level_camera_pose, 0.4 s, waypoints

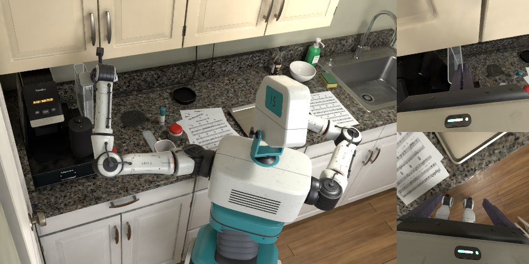R 446 1338 1292, 0 100 0, 97 0 -23, 128. L -294 1051 1329, -34 67 66, 90 4 42, 3. Base. Camera 1402, 8 69 72, 99 -12 0
R612835573500600500597500477128 L427763582466567566590504542003 B500500500

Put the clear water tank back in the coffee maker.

L412763584464563569591507541000
